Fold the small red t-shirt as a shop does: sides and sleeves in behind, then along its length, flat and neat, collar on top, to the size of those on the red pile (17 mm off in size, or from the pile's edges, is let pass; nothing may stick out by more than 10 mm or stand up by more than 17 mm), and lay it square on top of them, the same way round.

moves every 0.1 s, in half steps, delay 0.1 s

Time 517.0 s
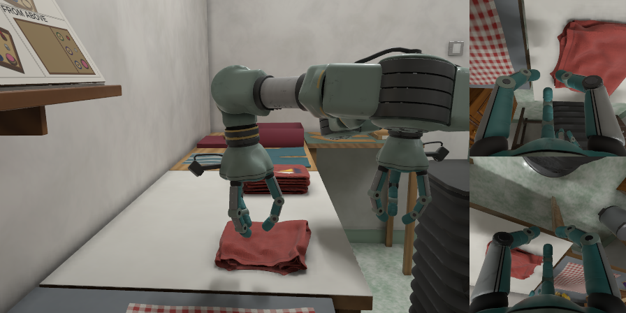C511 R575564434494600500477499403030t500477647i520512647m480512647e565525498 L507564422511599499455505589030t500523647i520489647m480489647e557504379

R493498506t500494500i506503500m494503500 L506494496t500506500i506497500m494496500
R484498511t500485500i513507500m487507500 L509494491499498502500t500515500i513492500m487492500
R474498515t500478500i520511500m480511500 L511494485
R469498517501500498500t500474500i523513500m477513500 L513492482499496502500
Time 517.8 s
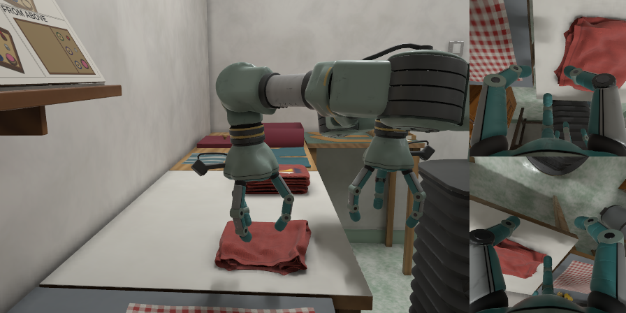C511 R568564437494600501477500403111t500436647i555532648m445532648e565523503 L509562418509600499453505588060t500538647i533481647m467481647e558503373

R447498525499498497500t500496500 L518488469501494503500
R446498524t500498500 L519488467499494502500
R443498525 L520488465499494502500
R442498527499500497500 L521486463499494502500
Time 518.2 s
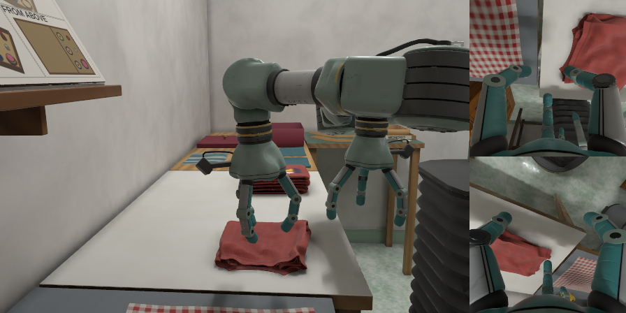C511 R561564439496600500478499403123t500430647i560535646m440535647e565523507 L511561414508600500451504587060t500538647i533481647m467481647e560502368

R440498526 L522486461498492504500
R438498527499498497500 L522486460
R437498524 L522486460498492504500
R437496524501498498500 L523486458
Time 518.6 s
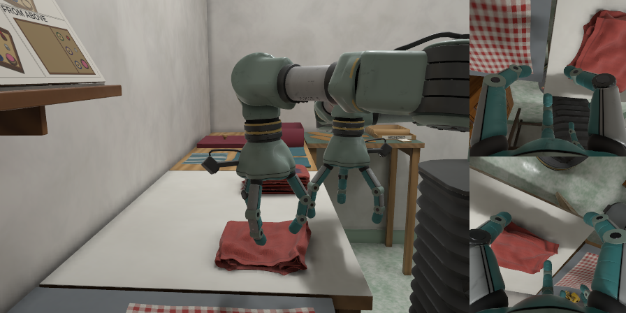C511 R552564443497600500478499402124t500430646i560535646m440535647e565521510 L514560408507600500448504585060t500538647i533481647m467481647e563501361

R437496524 L523486458501492503500
R437498524499500497500 L523484458501492503500
R437498522 L522484460500492504500
R438498521499498497500 L522484460498494504500
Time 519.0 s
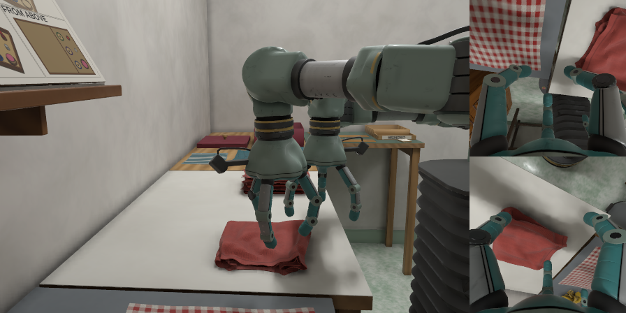C511 R542564446499600500479500402124t500430646i560535646m440535647e565519511 L517558401505600500444503583060t500538647i533481647m467481647e567500354

R441498520 L522486461498494504500
R442500518 L522486461499494502500
R444506517 L521486463499494502500
R447512516 L521486463499494502500
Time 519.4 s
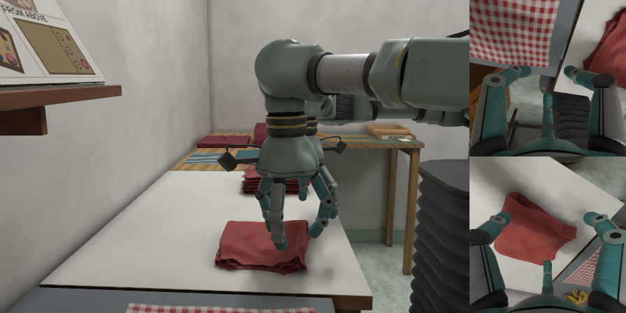C511 R532564449500600500480500402124t500430646i560535646m440535647e565517510 L520556395503600500442502581060t500538647i533481647m467481647e571499348

R451518516 L520486465499494502500
R454522515 L519488467501494503500
R459526514 L517488471501494503500
R462528512 L517488472501494503500
